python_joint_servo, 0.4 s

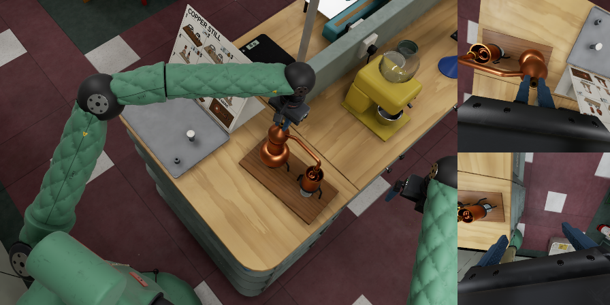R joints -10 120 26 88 119 -104 11, 639 -651 341, 0 0 -100, 0 -100 0, 110. L joints 135 -5 -118 67 -34 91 42, 739 -242 294, -10 6 -99, 27 96 3, 16. Torso joints 480. Camera 148 -387 1291, 39 22 -90, 47 -88 -1
right.servo_j([-0.172, 2.086, 0.458, 1.538, 2.079, -1.810, 0.195])
right.gripper.move(0.110)
left.servo_j([2.351, -0.081, -2.052, 1.166, -0.601, 1.588, 0.731])
left.gripper.move(0.016)
torso.move(0.480)

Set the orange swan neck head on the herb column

left.servo_j([2.387, -0.033, -2.049, 1.288, -0.651, 1.443, 0.768])
left.gripper.move(0.008)
